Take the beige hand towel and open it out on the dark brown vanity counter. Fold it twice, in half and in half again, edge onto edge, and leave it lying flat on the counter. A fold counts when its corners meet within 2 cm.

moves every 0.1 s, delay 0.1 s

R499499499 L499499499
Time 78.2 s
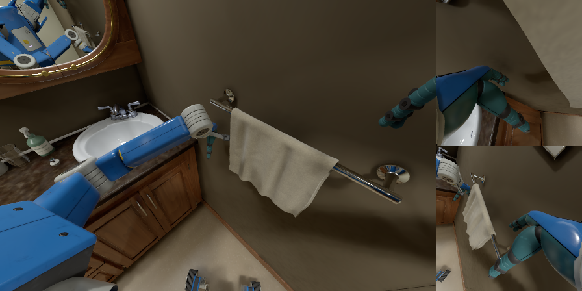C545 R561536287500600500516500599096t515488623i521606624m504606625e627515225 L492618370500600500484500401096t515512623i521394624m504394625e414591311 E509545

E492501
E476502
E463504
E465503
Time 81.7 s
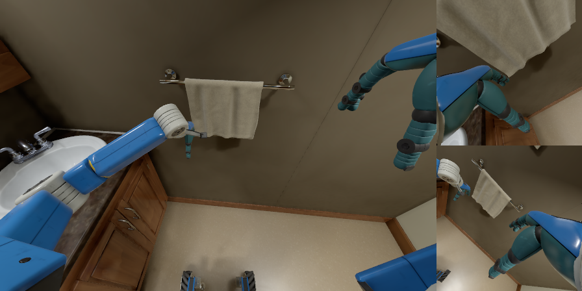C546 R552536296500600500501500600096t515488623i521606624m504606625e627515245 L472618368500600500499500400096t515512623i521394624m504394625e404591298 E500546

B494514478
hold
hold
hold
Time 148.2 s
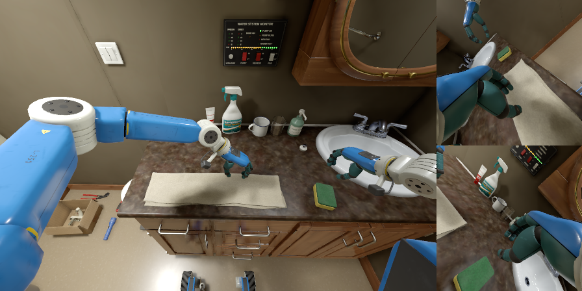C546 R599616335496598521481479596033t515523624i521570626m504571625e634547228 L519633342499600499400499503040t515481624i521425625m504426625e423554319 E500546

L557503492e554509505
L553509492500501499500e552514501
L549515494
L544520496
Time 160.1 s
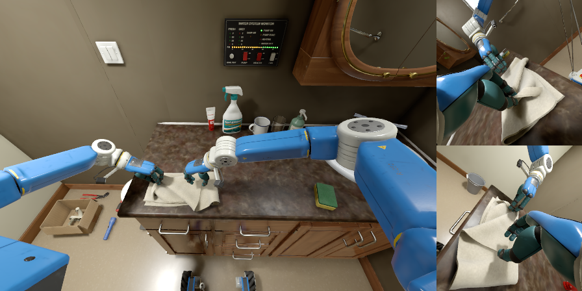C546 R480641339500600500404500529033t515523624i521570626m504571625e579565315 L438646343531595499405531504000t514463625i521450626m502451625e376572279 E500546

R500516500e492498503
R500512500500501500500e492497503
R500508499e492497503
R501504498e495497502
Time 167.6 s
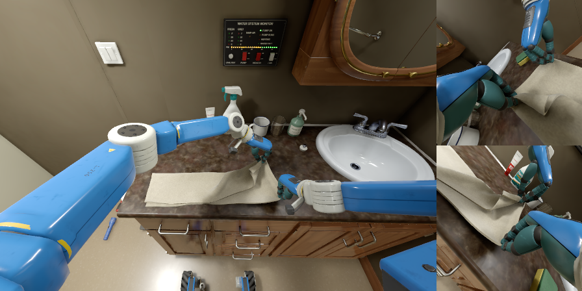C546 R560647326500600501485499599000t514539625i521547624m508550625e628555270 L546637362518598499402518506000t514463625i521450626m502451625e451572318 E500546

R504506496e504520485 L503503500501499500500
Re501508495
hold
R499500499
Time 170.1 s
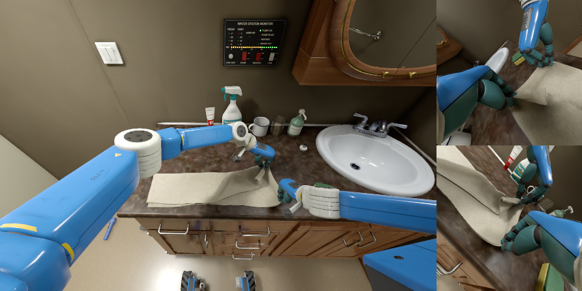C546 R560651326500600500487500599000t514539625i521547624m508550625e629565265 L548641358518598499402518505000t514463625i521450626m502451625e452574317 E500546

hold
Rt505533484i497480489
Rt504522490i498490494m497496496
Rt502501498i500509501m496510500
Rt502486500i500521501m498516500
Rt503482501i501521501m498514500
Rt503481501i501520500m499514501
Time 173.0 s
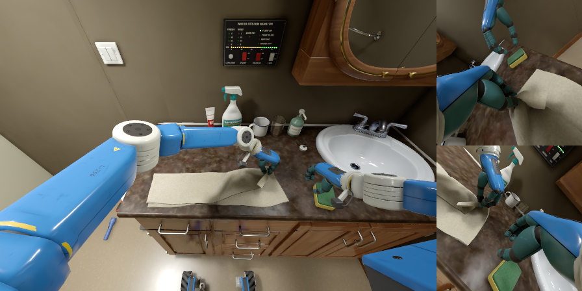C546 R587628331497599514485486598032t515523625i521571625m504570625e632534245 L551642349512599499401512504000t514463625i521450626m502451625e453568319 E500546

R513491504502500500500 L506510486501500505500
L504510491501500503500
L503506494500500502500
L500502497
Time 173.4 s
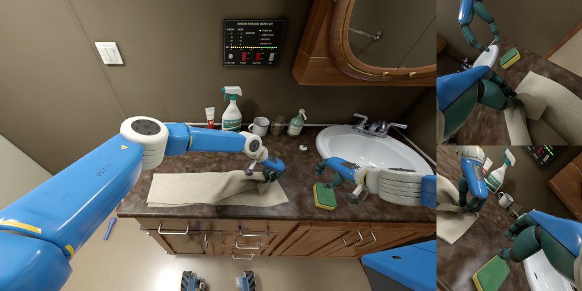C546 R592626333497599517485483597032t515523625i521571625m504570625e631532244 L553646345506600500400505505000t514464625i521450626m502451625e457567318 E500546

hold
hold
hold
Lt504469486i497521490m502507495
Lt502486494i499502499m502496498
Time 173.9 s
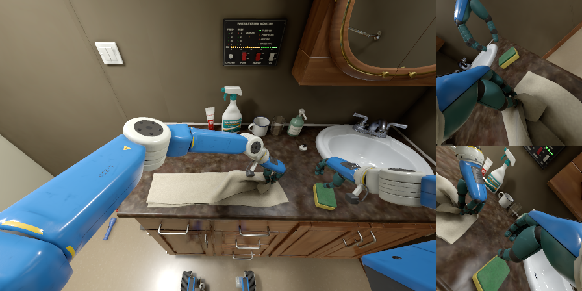C546 R592626333498599517485483597032t515523625i521571625m504570625e631532244 L553647344505600500400505504000t514464625i521450626m502451625e457567318 E500546

Lt501506499i500487501m501487500
Lt501514500i500480500m500480501
Lt501516500i500480498m501481500
Li500487498m501489500
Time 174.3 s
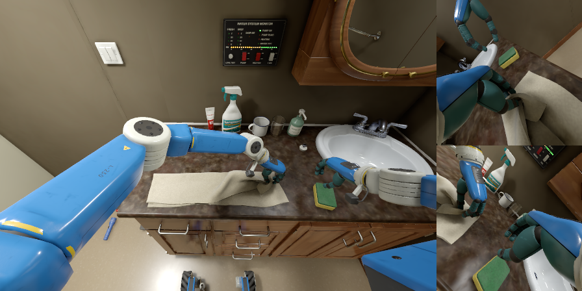C546 R592626333497599517485483597032t515523625i521571625m504570625e631532244 L553647344505600500400505504019t515470624i521437626m503436625e457567318 E500546

Lt500504500i500496500
hold
Lt500499500m500501500
Li500501500
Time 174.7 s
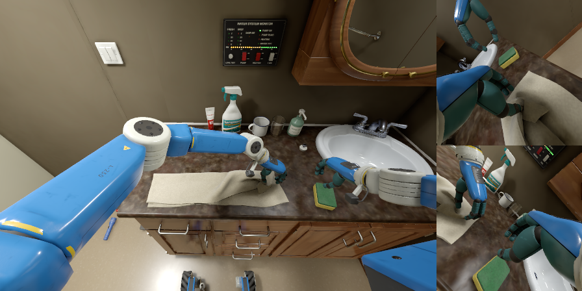C546 R592626333497599517485483597032t515523625i521571625m504570625e631532244 L553647344505600500400505504032t515477624i521429626m504430625e457567318 E500546

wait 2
L499497499
L499493499e502493501
L498486499
L496479500500499500500
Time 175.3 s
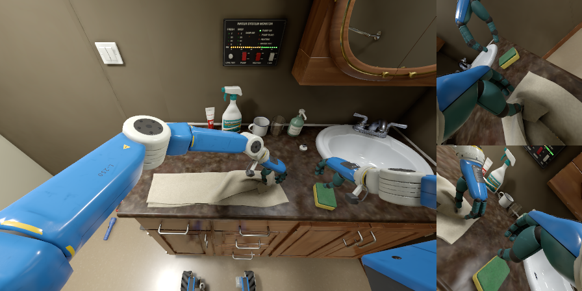C546 R592626332497599517485483597032t515523625i521571625m504570625e631532244 L553645344505600500400505505032t515477624i521429625m504430625e457566318 E500546

L489475501500498499500
L479473504501496498500
L467474507501494498500
L456475509500492497500e458473504
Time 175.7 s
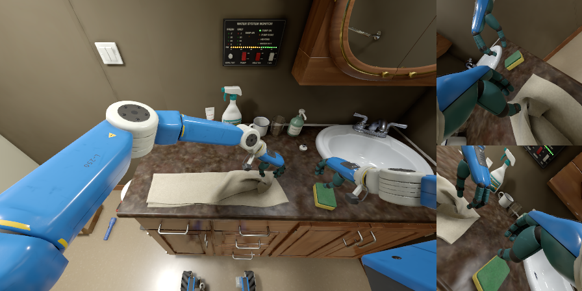C546 R592626333497599517485483597032t515523625i521571625m504570625e631532244 L548636346506600501400506501032t515477624i521429625m504430625e451559321 E500546

L450475510500491497500
L448476510500491497500
L449476510500491497500
L451478510500491497500e455481490
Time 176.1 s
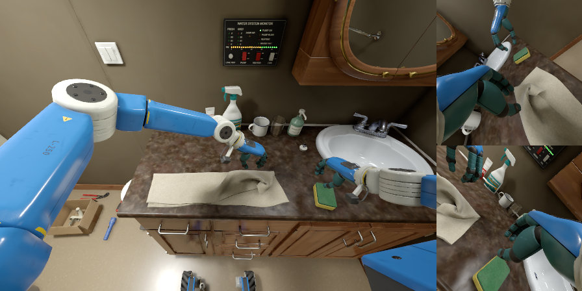C546 R592626333497599517485483597032t515523625i521571625m504570625e632532244 L529627350510599502401510489032t515477624i521429625m504430625e434547321 E500546

L459481509500492497500e464485490
L469485506500494498500e475490492
L482491503e485497495
L492496501500499500500
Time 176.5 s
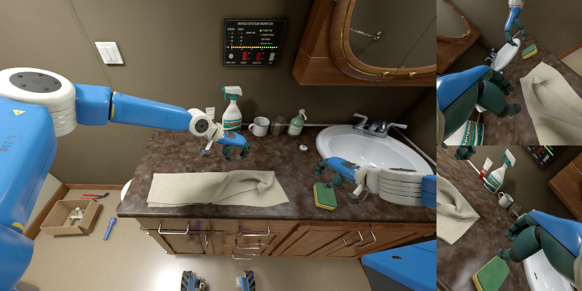C546 R592626333498599517485483597032t515523625i521571625m504570625e632532244 L515621354514599504403514479032t515477624i521429625m504430625e419541317 E500546

hold
R500499499
hold
L500499498t500504500i500496500m500496500
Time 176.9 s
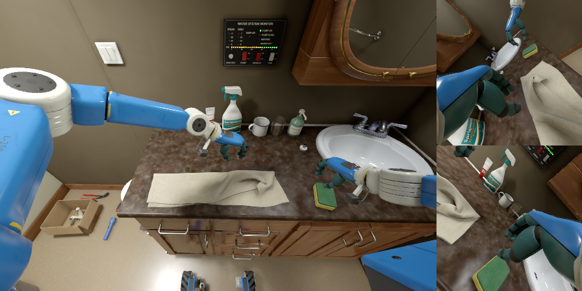C546 R592626333497599517485483597032t515523625i521571625m504570625e632532244 L514620354513599504403514479032t515477624i521429625m504430625e417540317 E500546

L504502496500502500500
L510507492500505501500
L521514487500508503500
L530519483500512504500
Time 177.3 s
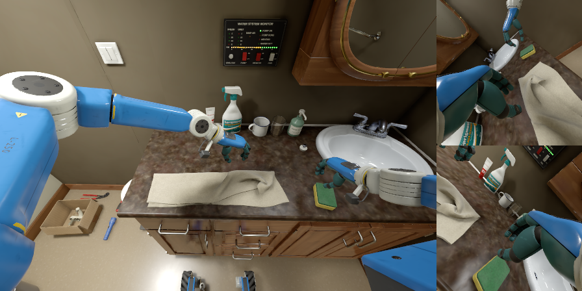C546 R592626333498599517485483597032t515523625i521571625m504570625e632532244 L517623352513599503402513483039t515481624i521426625m504426625e418542318 E500546

L537524480500514505500e539522510
L538526478500515505500
L539526477500515505500
L537526478500515505500
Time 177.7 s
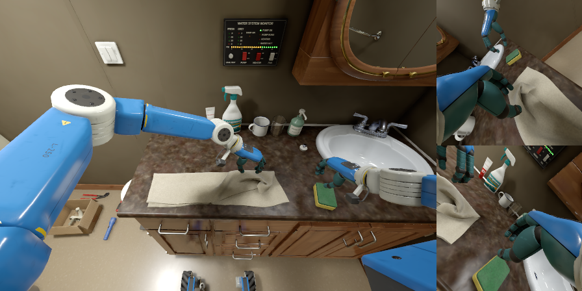C546 R592626332498599517485483597032t515523625i521571625m504570625e632532244 L531632345506600501400506502040t515481624i521426625m504426625e432550321 E500546

L531525481500512504500
L525523485500510503500
L514522490500506502500e523518496
L506521494
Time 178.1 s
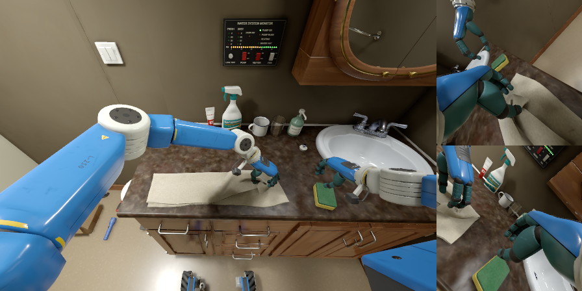C546 R592626333498599517485483597032t515523625i521571625m504570625e631532244 L543643338500600499402501518040t515481624i521426625m504426625e446561321 E500546

L501519498
L499518499
L499513499
L499508499501500500500
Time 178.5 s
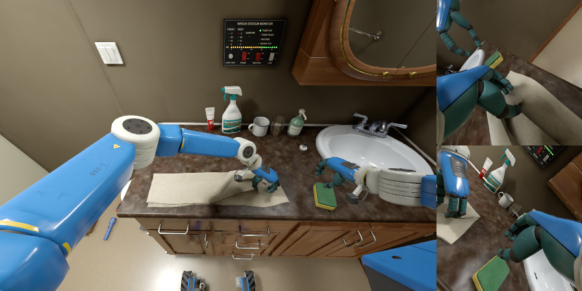C546 R592626333498599517485483597032t515523625i521571625m504570625e632532244 L544651337500600499402500519040t515481624i521426625m504426625e450567319 E500546

L499503499
hold
Lm500499501
hold
hold
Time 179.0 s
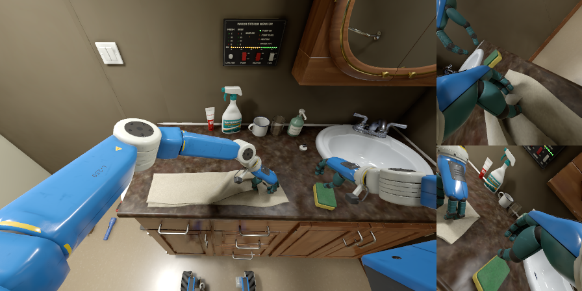C546 R592626333498599517485483597032t515523625i521571625m504570625e632532244 L544652337500600500402500519040t515481624i521426625m504426625e451568319 E500546

L499499499t500495500i500505500m500504501
L500499498
Li500505500m500504500
Lt500496500i500505500m500505500
Lt500497500i500505500m500506500
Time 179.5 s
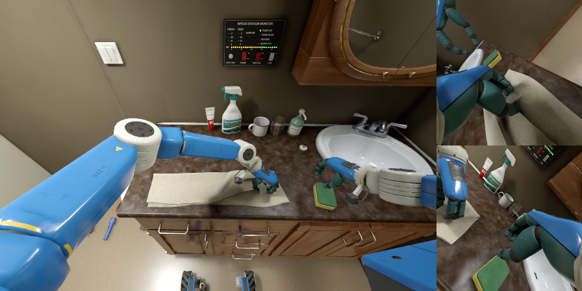C546 R592626333497599517485483597032t515523625i521571625m504570625e632532244 L544653337500600500402500519031t515476624i521431625m504430625e451568319 E500546

Lt500497500i500505500
Lt500496500i500506500m500505500
Li500506500m500506500
Lt500496500i500506500m500506500
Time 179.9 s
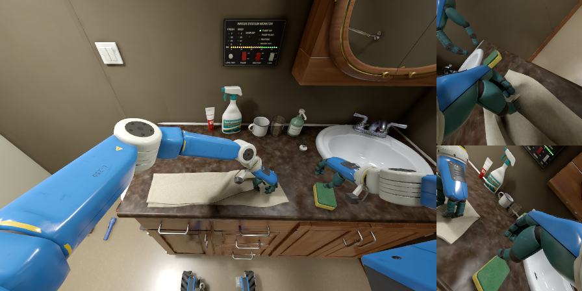C546 R592626333497599517485483597032t515523625i521571625m504570625e632532244 L544653337500600500402500519021t515473624i521437626m504436626e451568319 E500546

Lt500496500i500506500m500506500
Lt500496500i500506500m500506500
Lt500496500i500506499m500506499
Lt499496500i500506499m500506499
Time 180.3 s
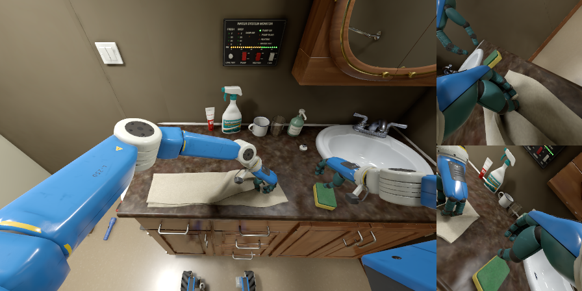C546 R592626333497599517485483597032t515523625i521571625m504570625e631532244 L544652337500600500402500519009t516468624i521444626m504444626e451568319 E500546

Lt499496500i500506499m500506499
Lt500496500i500504500m500505500
Lt500495500i500504500m500505500
Lt500494500i500504499m500504500
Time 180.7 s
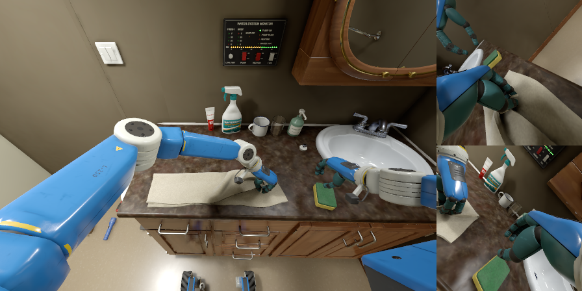C546 R592626333497599517485483597032t515523625i521571625m504570625e632532244 L544652337500600500402500519000t515465625i522449625m504450625e451568319 E500546

Lt500493500
Lt500494498i499503499
Lt502481493i498512495m501507496
L499498498t504470487i497520491m501512494
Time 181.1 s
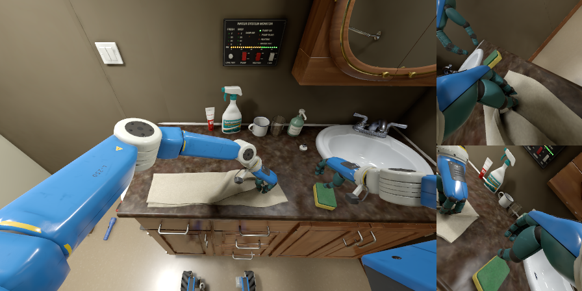C546 R592626333497599517485483597032t515523625i521571625m504570625e632532244 L544652337500600500402500519000t515464625i522450626m504451626e451568319 E500546

L500493498500498500500t505464482i496523488m501513492
L502487498500495500500t504465483
L506478499500491500500e503474504
L508472498500487499500m501512493e506463505
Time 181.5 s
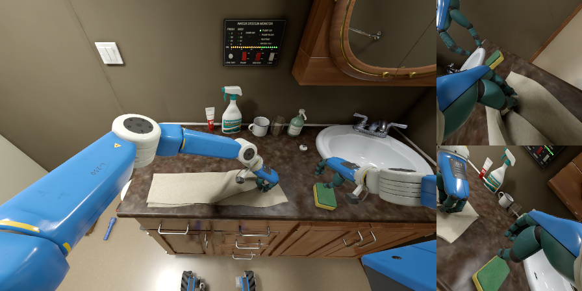C546 R592626333497599517485483597032t515523625i521571625m504570625e632532244 L545650337500600500401500514000t515463625i522452625m504452626e451566319 E500546

L508472498500487499500e509462504
L506478498500490500500
L503487498t505465483
L501493499500498500500
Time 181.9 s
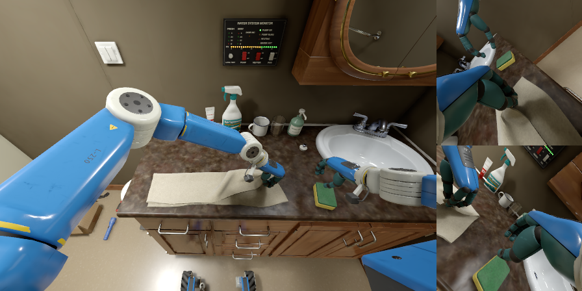C546 R592625333497599517485483597032t515523625i521571625m504570625e631532244 L548640337500600500400500499000t514463625i522452625m503453625e454552321 E500546

hold
hold
hold
hold
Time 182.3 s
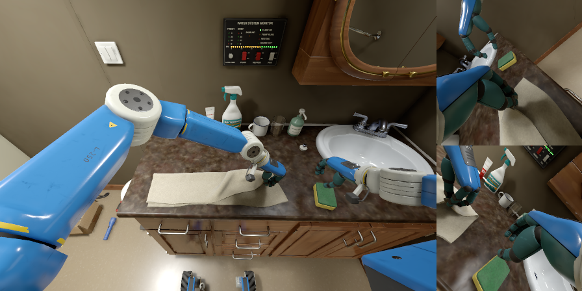C546 R592625333498599517485483597032t515523625i521571625m504570625e631532244 L548639337500600500400500498000t515463625i522452625m503453625e454550321 E500546

hold
hold
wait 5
Le496510500
Le491520500
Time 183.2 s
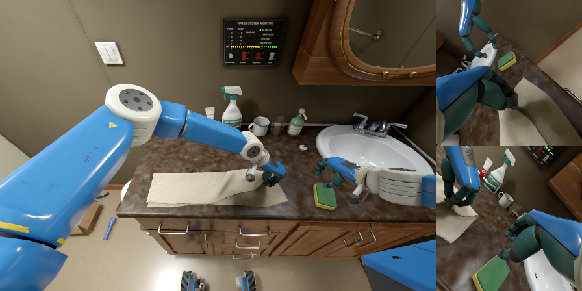C546 R592625333497599517485483597032t515523625i521571625m504570625e631532244 L548639337500600500400500498000t515463625i522452625m503453625e454550321 E500546

Le487529499
Le488532498
Le489534496
Le491536494
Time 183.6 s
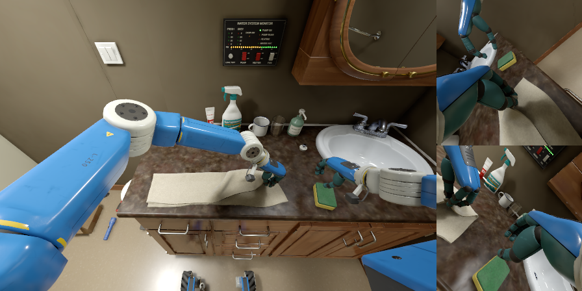C546 R592626333497599517485483597032t515523625i521571625m504570625e631532244 L548640337500600500400500498000t515463625i522452625m503453625e450559321 E500546

L500497498500498500500e494530494
L503496498500496500500
L507494498500492499500
L511492498501487499500
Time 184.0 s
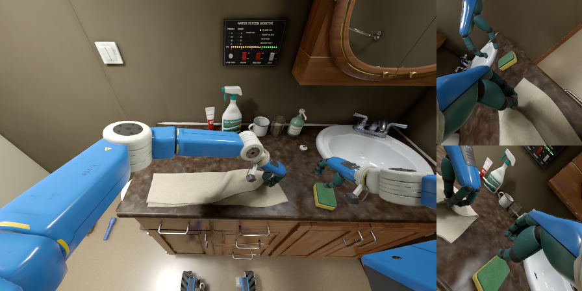C546 R592625332498599517485483597032t515523625i521571625m504570625e632532244 L549639336500600499400500495000t515463625i522452625m503453625e447569319 E500546

L514490498501484500500
L516488497500482501500
L516489497500481500500
L516490497500480500500
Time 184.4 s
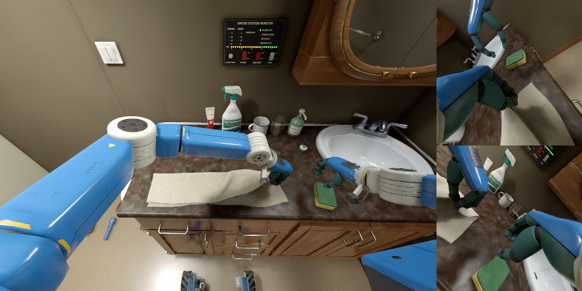C546 R592625333498599517485483597032t515523625i521571625m504570625e632532244 L554636336500600500403500476000t514463625i522452625m503453625e451566319 E500546

L515495496500480500500
L514502493500480500500
L512509491500481500500
L510514490501481500500i496521489
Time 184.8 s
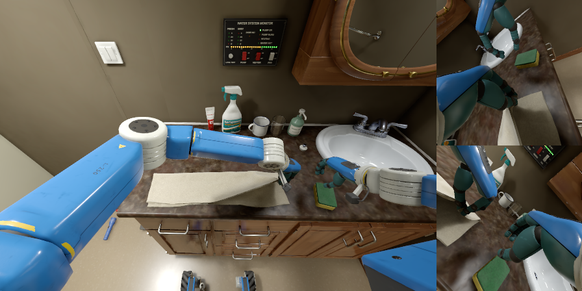C546 R592625333498599517485483597032t515523625i521571625m504570625e631532244 L560635335500600500413499451000t514463625i522452625m503453625e457567318 E500546

L508517490501483499500e518513492
L506519490501485499500e516515491
L504519492500488500500
L502519492500491500500
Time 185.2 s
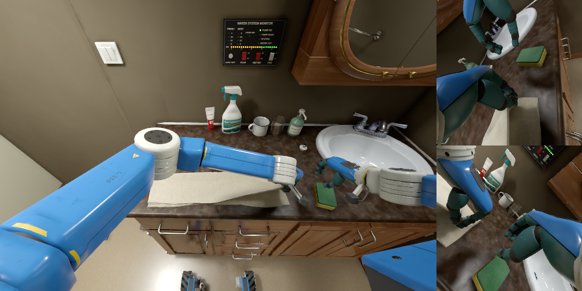C546 R592626333497599517485483597032t515523625i521571625m504570625e631532244 L564642331500600500426500432000t514463625i522452625m503453625e463573315 E500546

L500517494500494500500
L500512495501496500500
L500506497500497500500
hold
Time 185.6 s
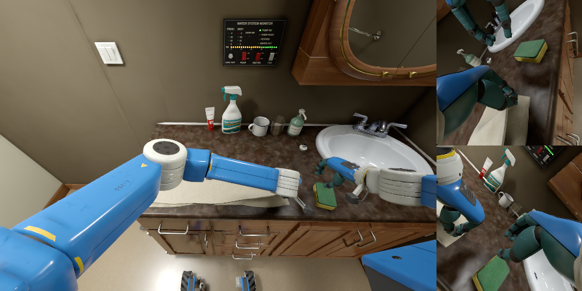C546 R592626333498599517485483597032t515523625i521571625m504570625e631532244 L565649329500600500433500425000t514463625i522452625m503453625e466579312 E500546

L499499499
hold
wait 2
L499493499
L499488498
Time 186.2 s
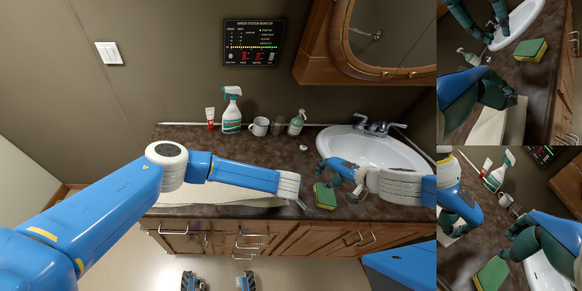C546 R592626333497599517485483597032t515523625i521571625m504570625e631532244 L565650329500600500434500424000t514463625i522452625m503453625e467579312 E500546

L500486498
L501489497
L501500495
L501511494
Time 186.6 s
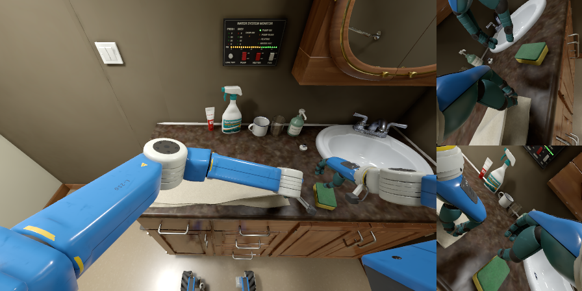C546 R592626333497599517485483597032t515523625i521571625m504570625e631532244 L565646329500600500434500424000t514463625i522452625m503453625e467578313 E500546

L501515495
L501511496
Le504501498
L499501498
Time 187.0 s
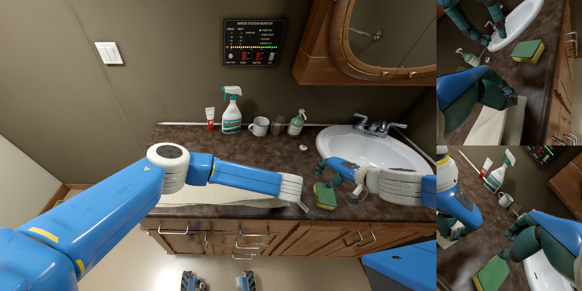C546 R592626333497599517485483597032t515523625i521571625m504570625e631532244 L566650327500600500434500424000t514463625i522452625m503453625e468580311 E500546

hold
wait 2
Lt505469486i497517491m502508495
Lt503488494i499500498m501495498
Lt502510499i500481501m500483500
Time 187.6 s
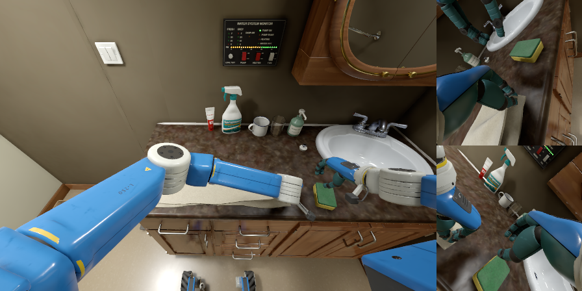C546 R592626333498599517485483597032t515523625i521571625m504570625e631532244 L566651327500600500434500424000t514463625i522452625m503452626e468580311 E500546

Lt501519500i500476501m500476500
Lt502523501i499480500m501478500
Lt500514500i499486499m501486500
Lt500505500i500495499m501495500
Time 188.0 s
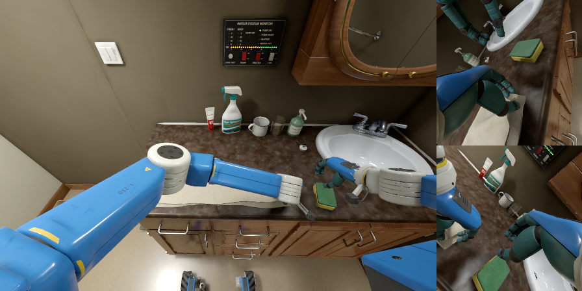C546 R592626333497599517485483597032t515523625i521571625m504570625e631532244 L566651327500600500434500424031t515476624i521431626m503431625e468580311 E500546

hold
hold
Lt500499500
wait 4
L499496499
L499493499
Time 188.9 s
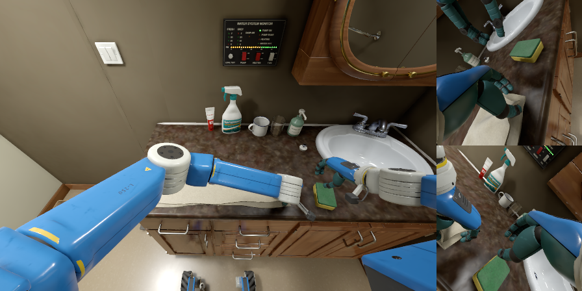C546 R592626333497599517485483597032t515523625i521571625m504570625e631532244 L566651327500600500434500424040t515481624i521426625m504425625e468580311 E500546

L498486500
L496480501501502500500
L491475505501505499500
L483475509501509499500
